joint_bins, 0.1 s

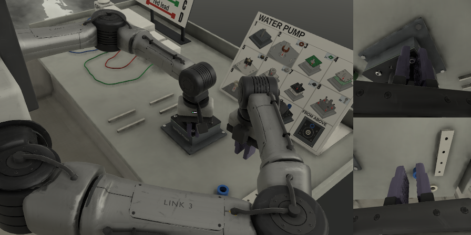R joints 83 49 -83 104 86 -93 47, 520 -250 109, -1 0 -100, 13 -99 0, 15. L joints 86 5 -95 85 87 -85 -49, 495 -78 62, -1 1 -100, -76 64 1, 11. Torso joints 579. Base. Camera 31 -610 687, 47 62 -64, 80 -59 1

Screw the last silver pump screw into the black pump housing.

128 128 128 129 128 128 128 42 127 128 128 130 127 128 131 29 128 128 128 128
